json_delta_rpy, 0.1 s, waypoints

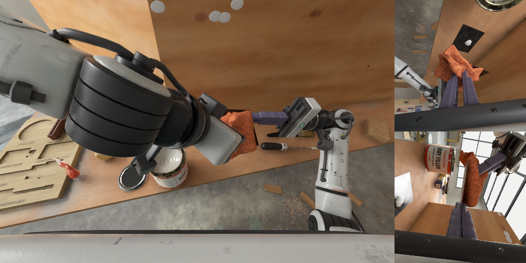R 431 -156 1075, 5 100 0, -1 0 100, 0. L 349 -78 1111, 48 -53 -70, 74 67 0, 11. Base. Head 0 51. Camera 146 0 1365, 62 0 -78, 0 -100 0

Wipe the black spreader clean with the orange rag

{"right": {"position": {"x": -0.3, "y": 0.5, "z": -0.7}, "rotation": {"roll": 0.4, "pitch": 0.8, "yaw": 0.0}}, "left": {"position": {"x": -1.1, "y": -0.6, "z": 25.4}, "rotation": {"roll": -0.1, "pitch": 0.3, "yaw": 0.1}, "grip": 0.04}, "base": {"forward": -0.1, "left": 0.0, "turn_left": 0.0}, "head": {"pan": 0.0, "tilt": -0.7}}
